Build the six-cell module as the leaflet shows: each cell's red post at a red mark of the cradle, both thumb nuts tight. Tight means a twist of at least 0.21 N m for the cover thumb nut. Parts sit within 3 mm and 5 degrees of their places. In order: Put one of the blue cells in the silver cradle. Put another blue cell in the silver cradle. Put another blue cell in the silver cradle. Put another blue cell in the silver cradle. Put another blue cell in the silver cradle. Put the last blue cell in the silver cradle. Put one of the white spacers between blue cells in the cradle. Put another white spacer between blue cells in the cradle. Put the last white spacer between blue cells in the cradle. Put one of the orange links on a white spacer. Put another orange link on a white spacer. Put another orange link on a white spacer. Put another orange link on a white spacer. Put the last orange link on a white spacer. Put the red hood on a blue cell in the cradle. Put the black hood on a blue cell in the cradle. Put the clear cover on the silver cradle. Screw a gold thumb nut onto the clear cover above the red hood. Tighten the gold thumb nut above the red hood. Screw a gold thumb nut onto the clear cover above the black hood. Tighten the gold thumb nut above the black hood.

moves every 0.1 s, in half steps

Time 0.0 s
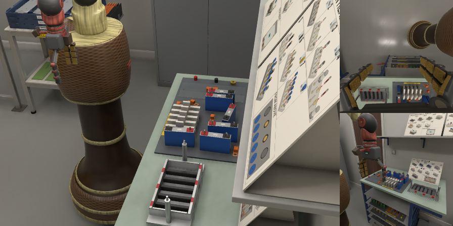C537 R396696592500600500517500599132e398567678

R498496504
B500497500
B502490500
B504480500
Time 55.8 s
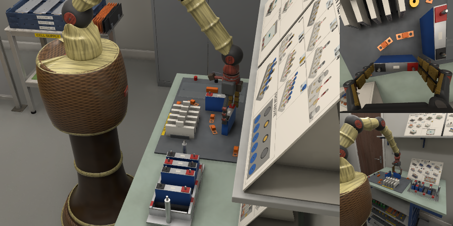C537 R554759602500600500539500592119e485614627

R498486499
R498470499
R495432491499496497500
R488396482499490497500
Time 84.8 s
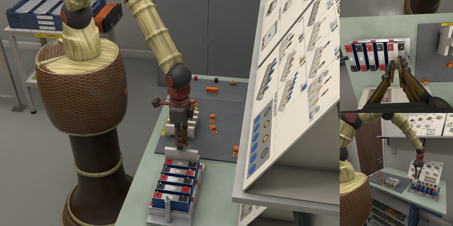C537 R502738531500600500523500597009e452601593

R498538504
R498538504
R497536503
R497534503
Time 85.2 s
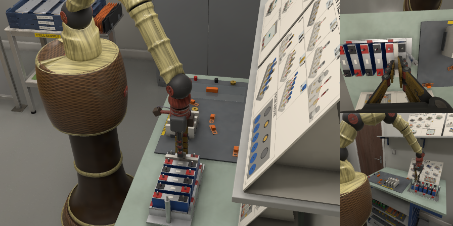C537 R502747531500600500523500597009e454606591

R498522504
R498512504
hold
hold
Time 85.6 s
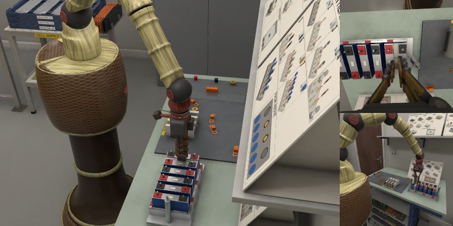C537 R502750531500600500523500597009e455608590

R498504504501500498513
hold
hold
hold
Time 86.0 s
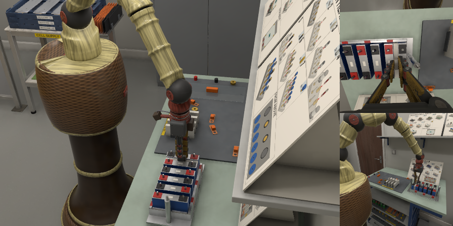C537 R502751531500600500523500597014e455609590

hold
hold
R497494503
hold
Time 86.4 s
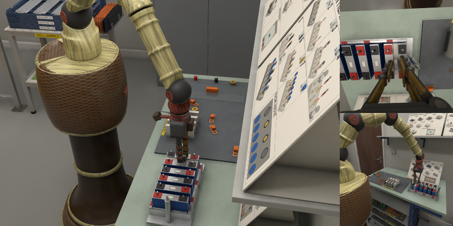C537 R502751531500600500523500597022e455608590

hold
hold
R499482502
R498464504
R499438506
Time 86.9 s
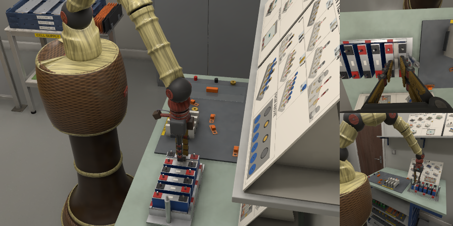C537 R502748531500600500523500597022e454606591

R497426516
R499438541
R502466571
R505488605
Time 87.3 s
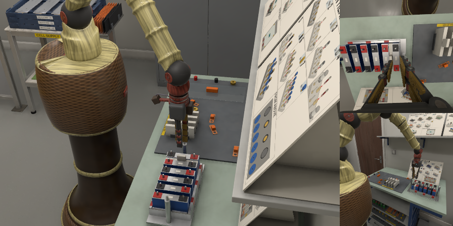C537 R502737539501600500523500597022e451597598

R507494625
R505496638
R505496639
R503496639
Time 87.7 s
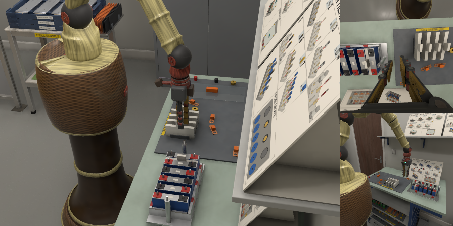C537 R504737565500600499523501597022e452589612

R503496639
R504496637502500501500
R505496633
R505502613
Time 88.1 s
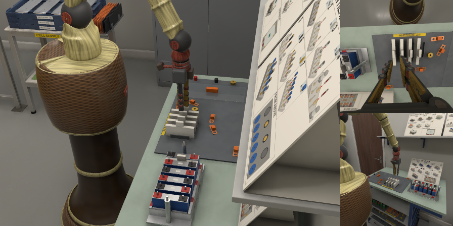C537 R505736593500600499523501597022e452583627

R503510589
R500526550
R499538522
R498536504
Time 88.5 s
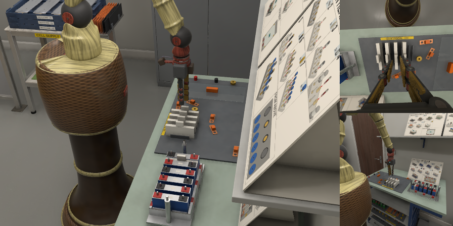C537 R506742606500600499523501597022e455585631

R498524499
hold
R497500501
hold
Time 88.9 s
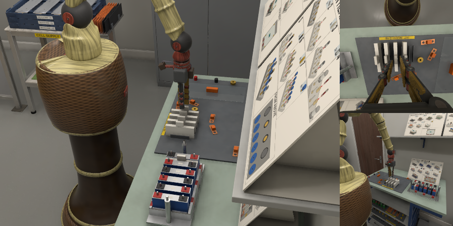C537 R506745606500600500523500597022e456587630

hold
hold
hold
R498498499
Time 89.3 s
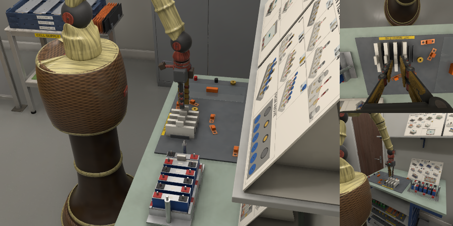C537 R506745606500600500523500597022e457587630

R496498498
hold
hold
hold
R498504499
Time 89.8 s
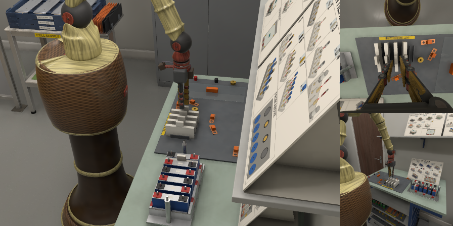C537 R506745606500600500523500597022e457587630

R498514499
R498532499
R498544499
R498540499
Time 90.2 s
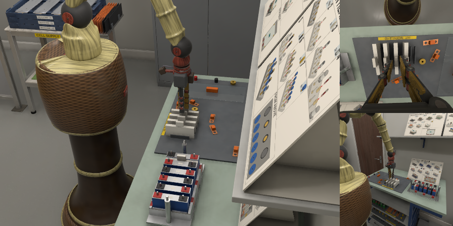C537 R506752605500600500523500597022e460591628

R498524499
R497508501
hold
hold
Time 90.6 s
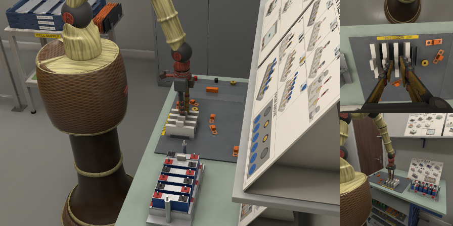C537 R506755605500600500523500597022e462594627

R497496501500500500478
hold
hold
hold
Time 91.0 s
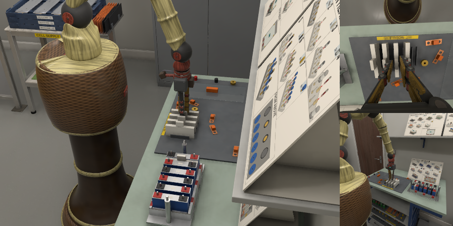C537 R506755605500600500523500597022e462594627

hold
hold
hold
hold
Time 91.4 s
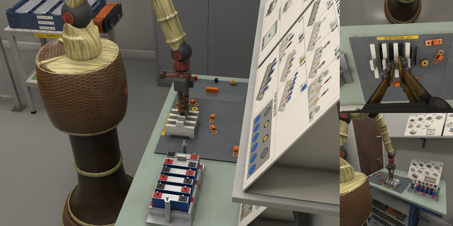C537 R506755605500600500523500597009e462594627

hold
hold
hold
hold
R497486501
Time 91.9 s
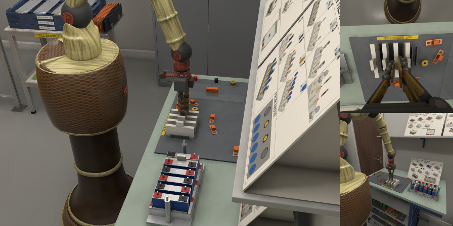C537 R506755605500600500523500597009e462594627

R497468501
R500430500
R499394497
R498372480
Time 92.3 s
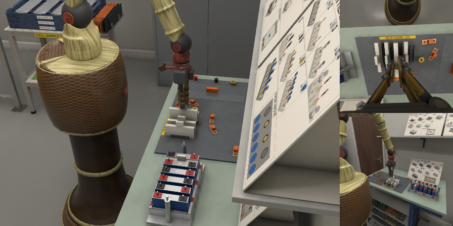C537 R506743605500600500523500597009e455585631

R494372458
R495396421
R493428390
R491464370
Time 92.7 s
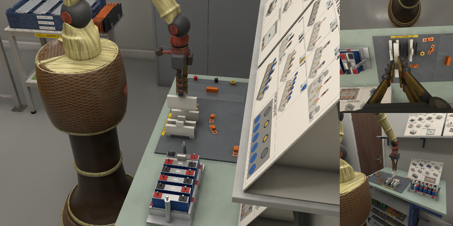C537 R505722591501600500523499597009e444577629

R489486360
R487496359
R487498359
R486496361
